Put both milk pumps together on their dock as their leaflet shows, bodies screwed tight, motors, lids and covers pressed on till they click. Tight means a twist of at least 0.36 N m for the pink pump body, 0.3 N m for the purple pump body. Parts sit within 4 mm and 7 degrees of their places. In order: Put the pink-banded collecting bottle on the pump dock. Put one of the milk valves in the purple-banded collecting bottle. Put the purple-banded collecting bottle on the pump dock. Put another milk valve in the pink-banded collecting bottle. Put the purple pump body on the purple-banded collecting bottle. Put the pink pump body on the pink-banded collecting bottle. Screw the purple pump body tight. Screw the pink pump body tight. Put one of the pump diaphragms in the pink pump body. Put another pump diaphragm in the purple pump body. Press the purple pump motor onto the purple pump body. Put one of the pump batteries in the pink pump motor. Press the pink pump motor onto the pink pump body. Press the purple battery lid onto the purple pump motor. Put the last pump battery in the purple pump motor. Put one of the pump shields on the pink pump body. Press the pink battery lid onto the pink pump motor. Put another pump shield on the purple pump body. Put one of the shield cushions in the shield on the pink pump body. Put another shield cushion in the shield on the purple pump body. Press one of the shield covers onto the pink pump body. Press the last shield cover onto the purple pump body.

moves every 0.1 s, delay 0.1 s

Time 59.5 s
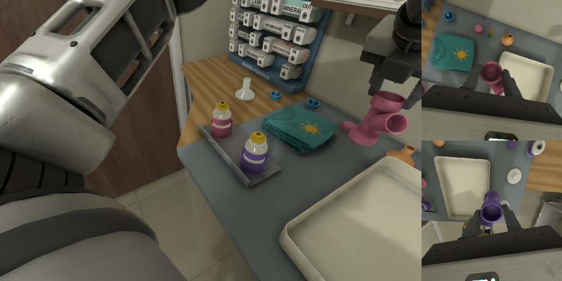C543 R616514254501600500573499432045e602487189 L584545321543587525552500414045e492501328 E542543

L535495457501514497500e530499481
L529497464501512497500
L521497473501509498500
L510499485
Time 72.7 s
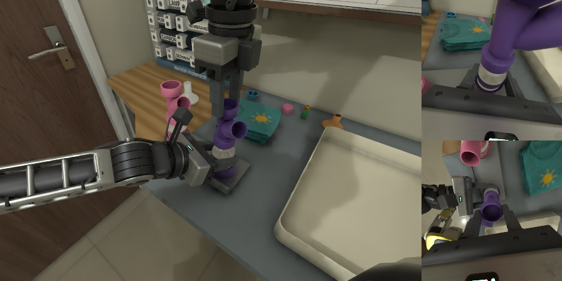C543 R506551327501600501561498580045e576496311 L509584328574543551557500418052e404550269 E479543

R501504501
hold
R502503500500500499500
R502504499
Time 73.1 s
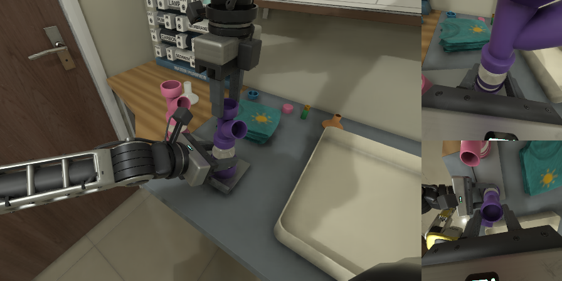C543 R506552327500600501560499580045e576497311 L509584328574544551557500418052e404550269 E479543

hold
R502503499
R501503498
R500504498
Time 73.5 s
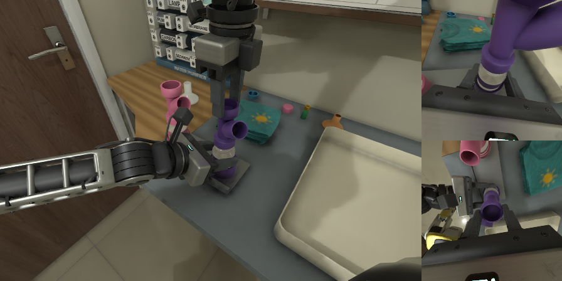C543 R507552327500600501561499580045e577497311 L509584328574544551557501418052e404550269 E479543

hold
R499504499
R498504499
hold
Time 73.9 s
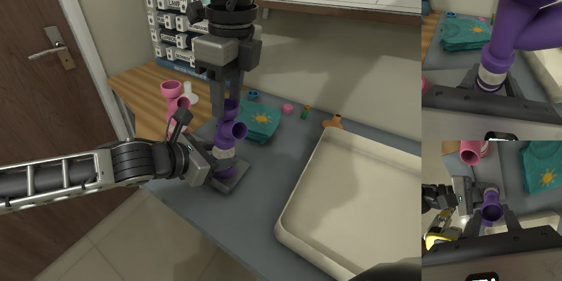C543 R506552327501600501561498580045e576496311 L509584328574544552557501418052e404551269 E479543

R498504500
R498504500
R498503501
hold
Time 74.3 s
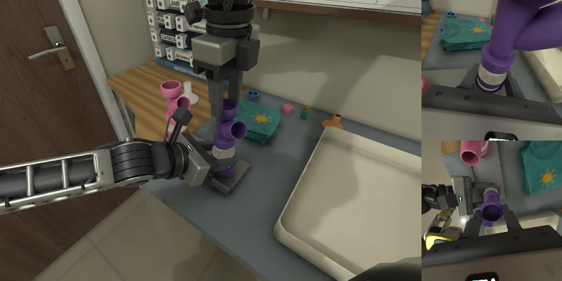C543 R506551327502600501561498580045e575496312 L509584328574543551557500418052e404551269 E479543

R499504501
R500503502
hold
R501503501
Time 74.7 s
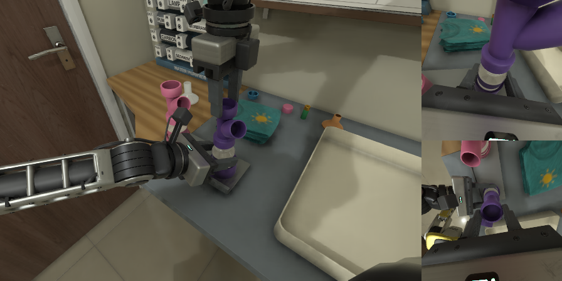C543 R506551327501600500560499580045e575497312 L509584328574543551557500418052e404550269 E479543

R502503501
R503504501
R503503501
hold
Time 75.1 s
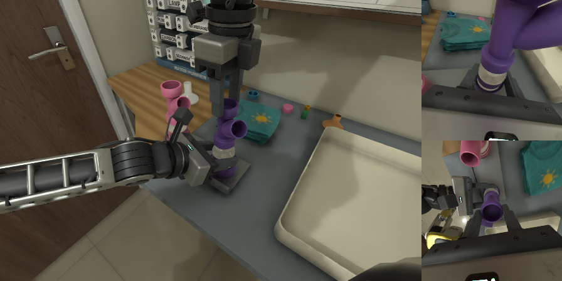C543 R506552327500600500560500580045e577497311 L509584328574544551557500418052e404550269 E479543

R503503500
hold
R503504500
R501504500
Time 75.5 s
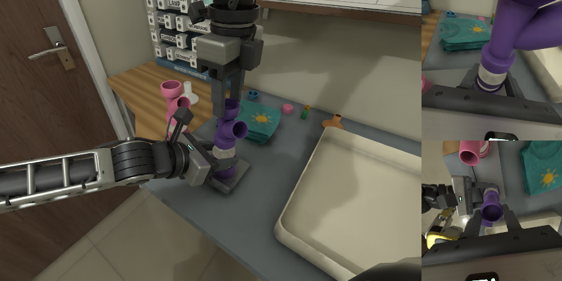C543 R507552327500600500560500580045e577497311 L509584328574544551557501418052e404550269 E479543

hold
R501504501500501498500
hold
R501503500501501499500
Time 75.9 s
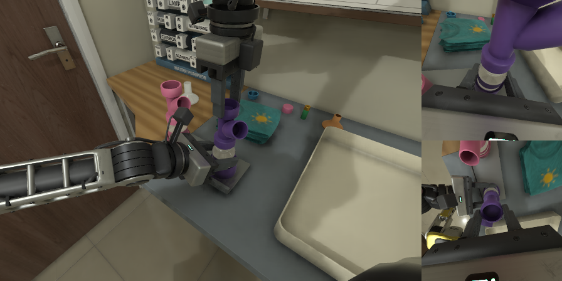C543 R507552327500600500561500579045e577497311 L509584328574544551557500418052e404550269 E479543

R502504499
hold
R502503499
R501503498
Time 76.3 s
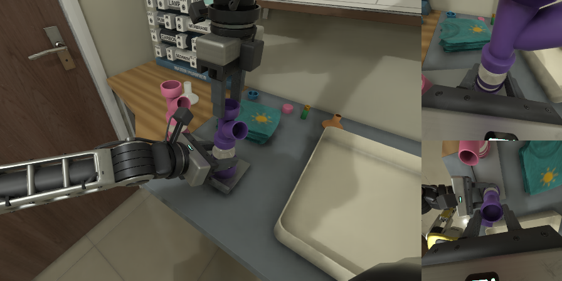C543 R507552327500600501562499579045e577497311 L509584328574544551557501418052e404550269 E479543

R500504498
R499504499
R499504498499500499500
R498503498
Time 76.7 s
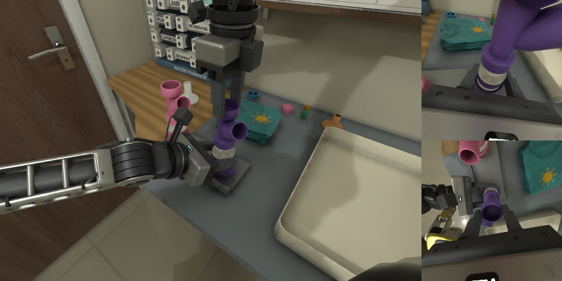C543 R507552326501600502562498579045e577497311 L509584328574544552557501418052e404551269 E479543

R498504498
R498504498
R497503499
R496504499
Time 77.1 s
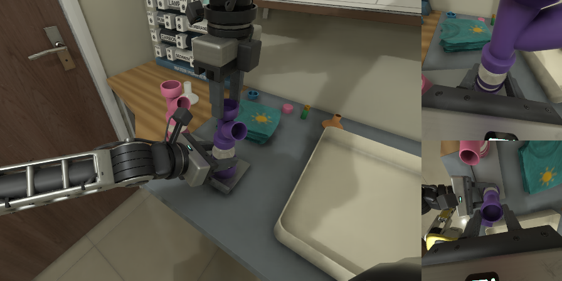C543 R506551326502600502562497579045e576496311 L509584328574543552557500418052e403551269 E479543

hold
R497503498
R497503499
R497503500
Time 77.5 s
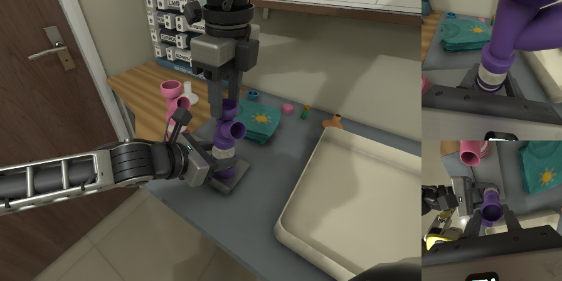C543 R505552326502600501562498579045e575497312 L509584328574543552557500418052e404550269 E479543

R500502500
hold
R500503500500501500500
R500504500
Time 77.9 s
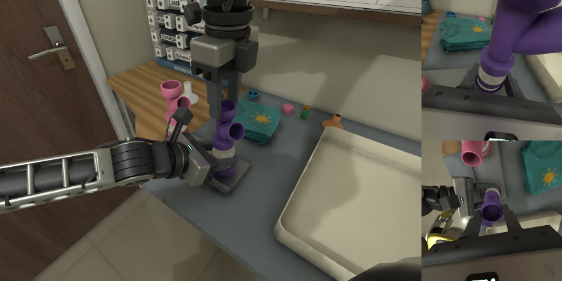C543 R505552326501600501562498579045e575497312 L509584328574544551557500418052e404550269 E479543

R500504500499501500500
hold
R500505500500500500500
R500505500501500500500
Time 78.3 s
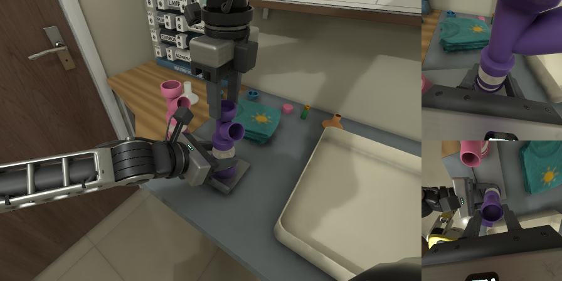C543 R505552326502600501563498578045e575497312 L509584328574544551557500418052e404550269 E479543

R500504500
hold
R501503501
hold
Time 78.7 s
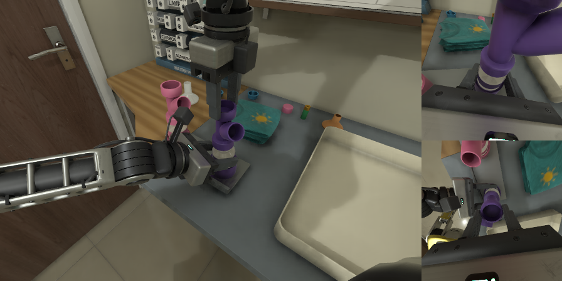C543 R505552326502600502563497578045e575496312 L509584328574544551557500418052e404550269 E479543

hold
R500503500
hold
hold
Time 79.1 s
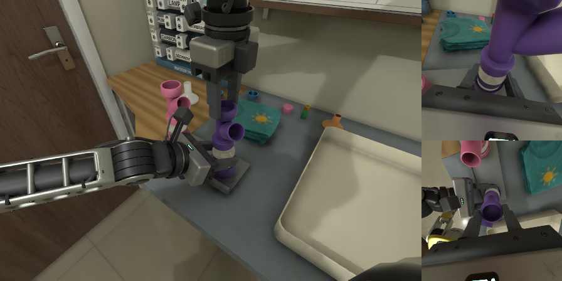C543 R505552326502600502563497578045e575497312 L509584328574544551557500418052e404550269 E479543

hold
R500503500
R499503501
R500503501
R501503502
R502503501
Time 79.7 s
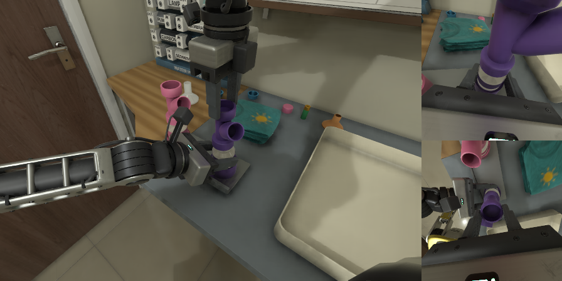C543 R505552326502600502563498578045e575497312 L509584328574544551557500418052e404550269 E479543

R502504500
R502503500
R502503499
hold
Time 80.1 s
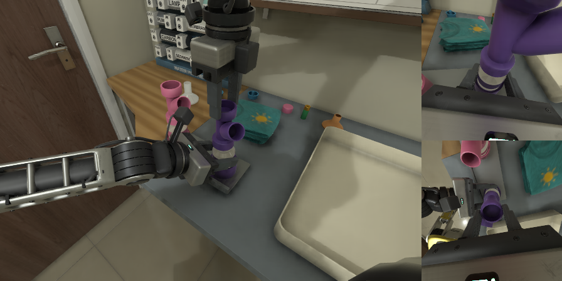C543 R505552326501600502563498578045e576497312 L509584328573544551557500418052e404550269 E479543

R501503498
R500503499
R499504499
R499503499
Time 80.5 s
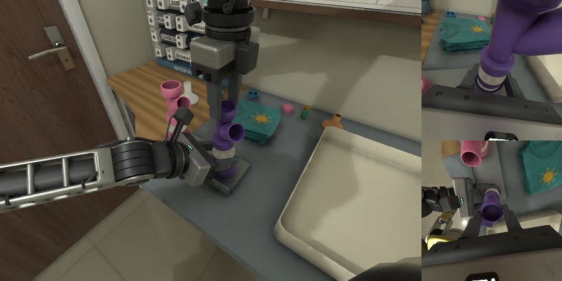C543 R505552326502600503563497578045e575497312 L509584328574544551557501418052e404550269 E479543

R499503499
R498503499
R498503500
R498503501
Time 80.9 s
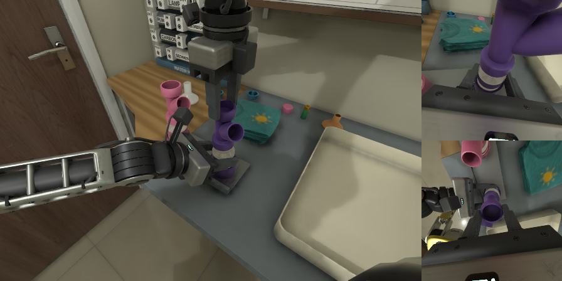C543 R505552326503600503563496578045e574496312 L509584328574544551557500418052e404550269 E479543

hold
R499503501
R500503502
hold
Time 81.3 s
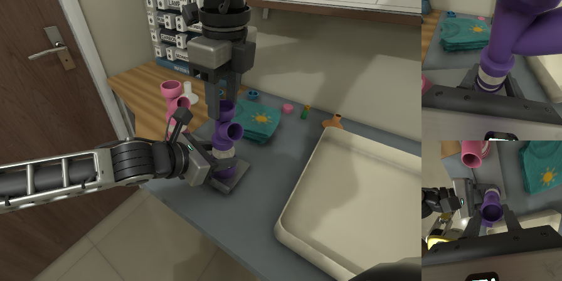C543 R505552327502600502563497578045e574497312 L509584328574544551557500418052e404550269 E479543

R501503502
R502503502
hold
R503503501
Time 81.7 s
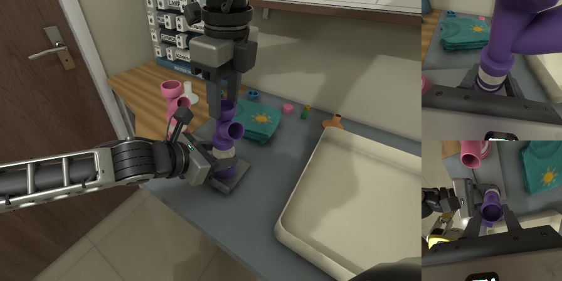C543 R505552327501600502563498578045e575497312 L509584328573545551557500418052e404550269 E479543

hold
R502503500
R500501500
R500502500
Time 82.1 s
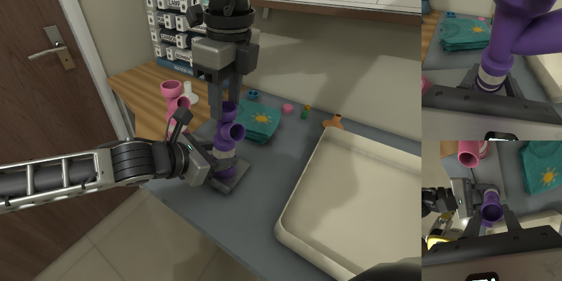C543 R506553327502600502563498578045e576497312 L509584328574544551557500418052e404550269 E479543

R500503501501501500500
R500504501
R500505501
R500506501
hold
R500505500
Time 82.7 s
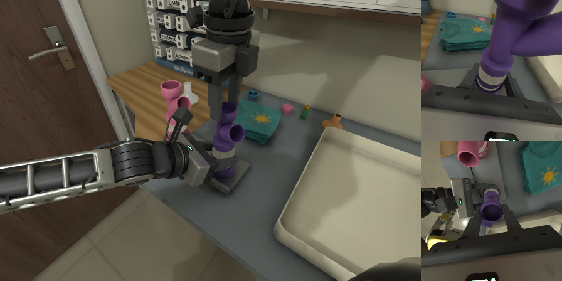C543 R506553327501600502563497577045e576498312 L509584328574543551557500418052e404550269 E479543

hold
R500504500500500500500
R500500500
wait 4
R500500501499500501500
R501501502498504501500
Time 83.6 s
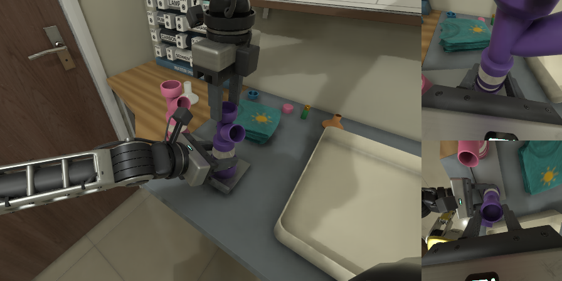C543 R506553326501600502563497577045e576498312 L509584328574543551557500418052e404550269 E479543

R501501502498522501500
R501502501499542501500e500494497 L500500500
R500502500500551501500
R500502500500552501500
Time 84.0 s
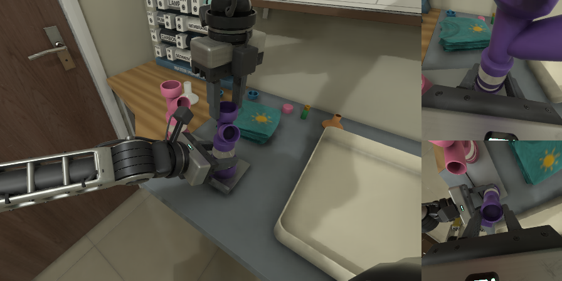C543 R506554327501600501590499544045e576496311 L509584328574545551557500418052e404550269 E479543

R500502501499552501500e499492495
R499502501500552501500
R499502501500552501500e499490494
R500502501501552501500
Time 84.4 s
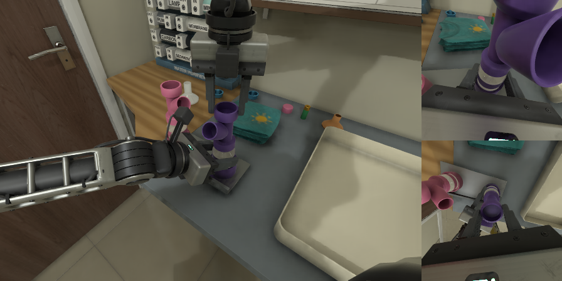C543 R506553327501600500594499467045e575491309 L509584328574544551557500418052e404550269 E479543

R500502501501552501500
R500502501501552501500e498489492
R500502501501553501500e499492494
R500502501501553500500
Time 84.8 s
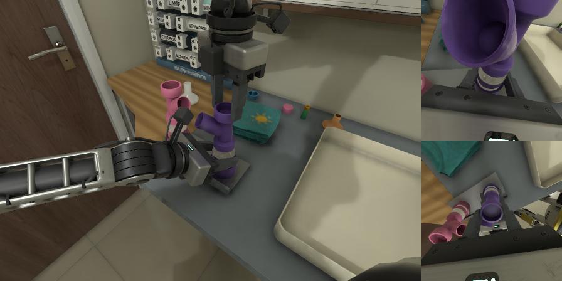C543 R506554327500600499542499409045e574487306 L509584328574544551557500418052e404550269 E479543

R500502501501552500500e501500500
R500502501501552500500
R500502501501552500500e501501500
R500502500501552500500e501501500
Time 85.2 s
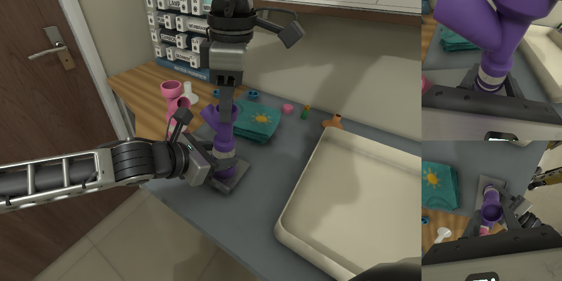C543 R506554327500600499464499407045e574487306 L509584328574544551557500418052e404550269 E479543

R500502500501552500500e501501501
R500502501501552499500
R500502501500552499500e499500500
R500502500500553500500e500502501
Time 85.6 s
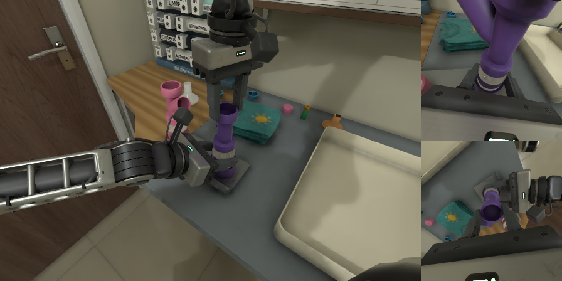C543 R506554327500600500408500460045e574487306 L509584328574544551557500418052e404550269 E479543

R500502500500553500500e500502501
R500502500500552500500
R500502500500552500500e499501501
R499502500500552500500
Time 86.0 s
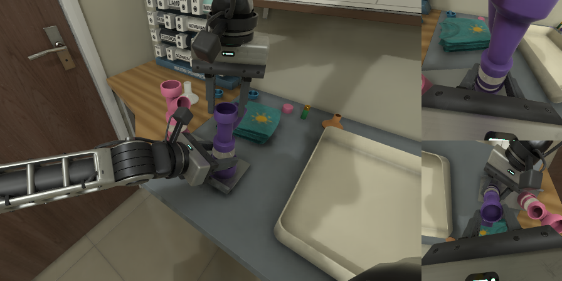C543 R506554327500600500408500538045e574487306 L509584328574544551557500418052e404550269 E479543

R499502501500552500500e500503503
R499502501500552500500
R500502501500552501500
R500502500500549501500
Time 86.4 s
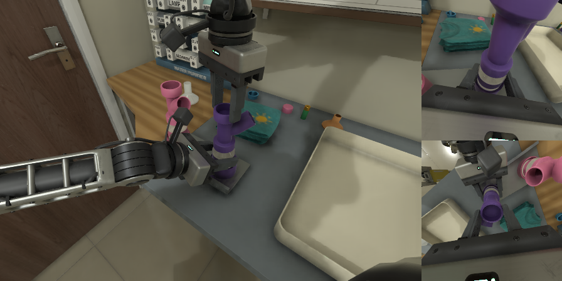C543 R506554327500600500462500593045e573486305 L509584328574544551557500418052e404550269 E479543

R500502501500530500500
R499502501500510500500
hold
hold
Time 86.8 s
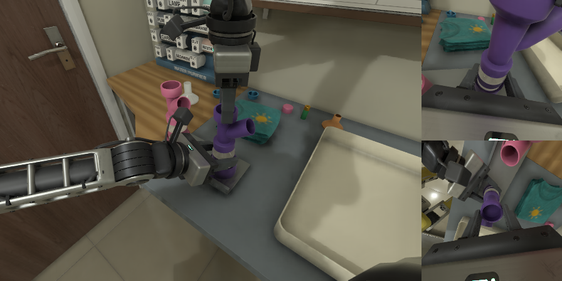C543 R506554327500600501499500600045e573484304 L509584328574544551557500418052e404550269 E479543

R500500500500500501514
R500499500499496501512
R500498500499477500500
R500498500500457500500
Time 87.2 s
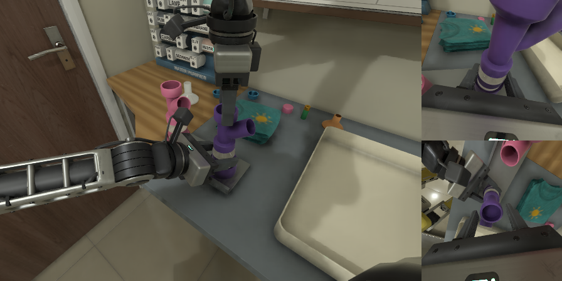C543 R506554327500600500492500600057e573485305 L509584328574544551557500418052e404550269 E479543

R500499500500448500500
R501499500500446500500
R500499500500447501500
R500500500500447501500e503509505
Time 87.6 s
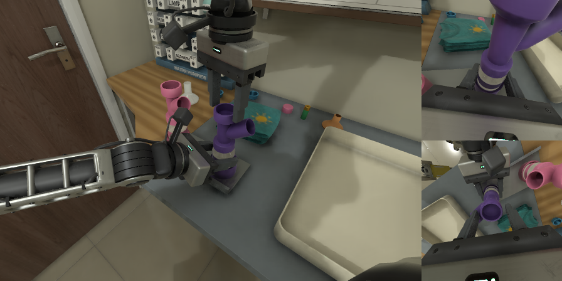C543 R506553327500600500424500565057e576491308 L509584328574544551557500418052e404550269 E479543

R500500500501446500500
R500500500501446500500
R500500500500447500500
R500500500500447500500
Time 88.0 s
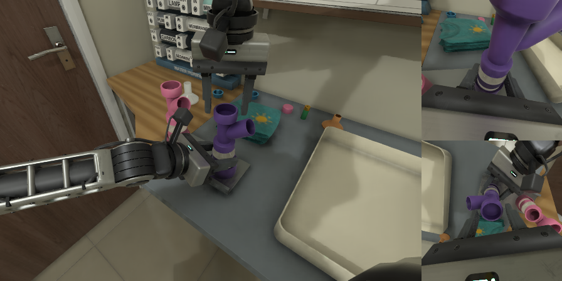C543 R506553327500600500401500488057e577496311 L509584328574544551557500418052e404550269 E479543

R500500500500447500500e501507503
R500501500500447500500
R500500500500446500500
R500500500500446500500
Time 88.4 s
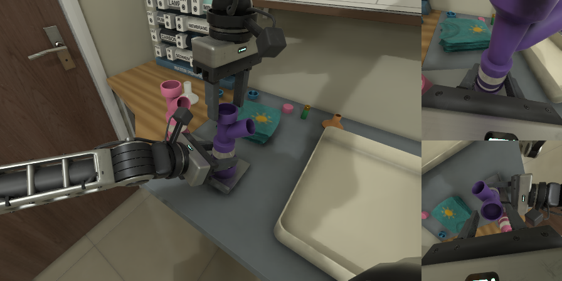C543 R506553327500600500440500420057e577499313 L509584328574544551557500418052e404550269 E479543

R500500500500447500500e501507503
R500500500500447500500
R500501500500446501500
R500501500500446501500e501507503
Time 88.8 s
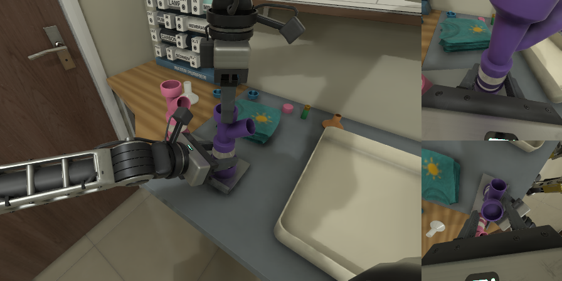C543 R506553327500600500518500402057e577503314 L509584328574544551557500418052e404550269 E479543

R500501500500447500500
R500501500500447500500
R500502500500447500500
R500502500500450500500e499505502
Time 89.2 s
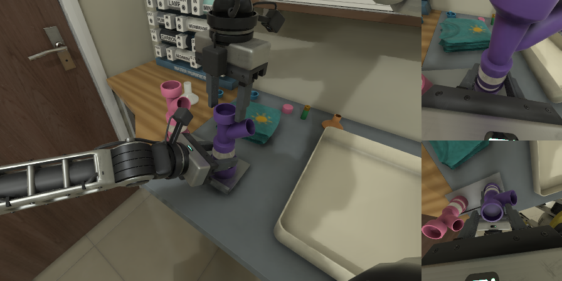C543 R506554327499600500584500446057e577507316 L509584328574544551557500418052e404550269 E479543

R500501500500469500500
hold
R500500500500499500500
R500500500500500500477
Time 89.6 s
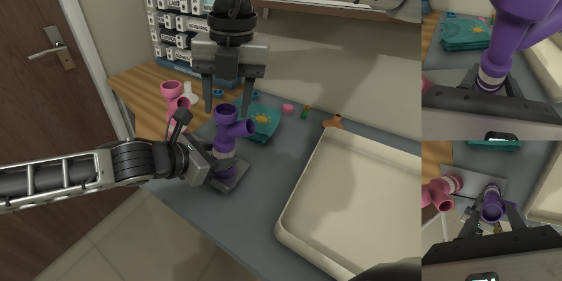C543 R506554327500600500598500480057e577507316 L509584328574544551557500418052e404550269 E479543

hold
hold
hold
R500500500500504500500
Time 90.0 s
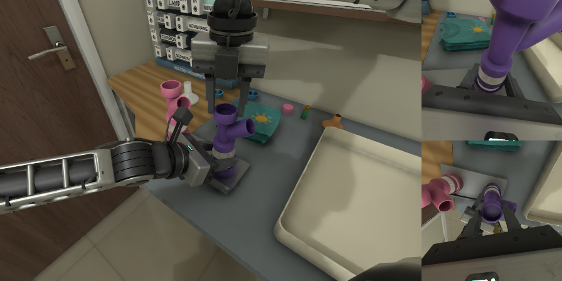C543 R506554327500600500598500481045e577507316 L509584328574544551557500418052e404550269 E479543

R500501500500523500500
R500502500500543500500
R500502500500551500500e500493497
R500502500500553500500
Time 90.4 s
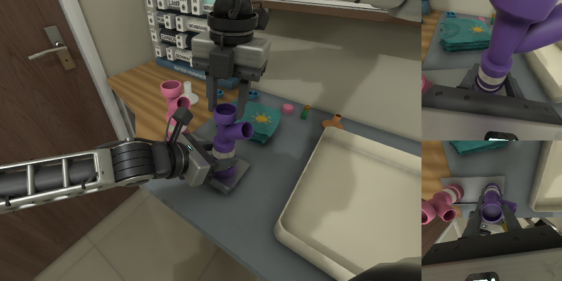C543 R506554327499600500581500441045e577506315 L509584328574544551557500418052e404550269 E479543

R499502500500554500500
R499502500499554500500e499492497
R499502500499554500500
R500502500500554500500
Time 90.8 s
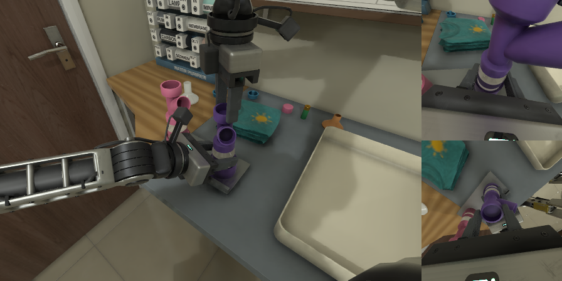C543 R506554327500600500512500401045e577502314 L509584328574544551557499418052e404550269 E479543

R500502500500553500500
R499502500499553500500e499491496
R499502501499554500500
R499502500499554501500
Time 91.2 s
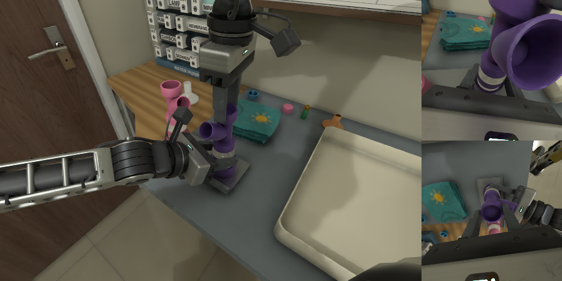C543 R506554327500600501436501423045e577498312 L509584328574544551557499418052e404550269 E479543

R499502500499554501500e500491496
R499502501499554501500
R499502501500554501500
R499502501500553501500
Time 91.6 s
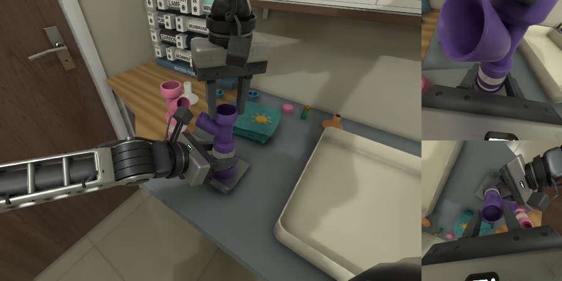C543 R506555327501600500400501495045e576495310 L509584328574544551557500418052e404550269 E479543

R499502501500553501500e498490494
R499502501500554501500
R499502501501554501500
R500502502501554501500e498488492
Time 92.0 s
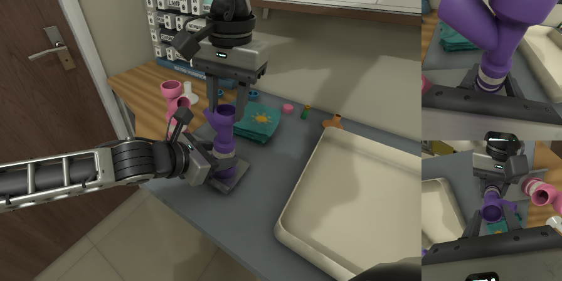C543 R506555327501600499428501569045e575490308 L509584328574544551557500418052e404550269 E479543

R500502502501554501500
R500502502501550501500
R500501501501531500500
R500501501501511500500
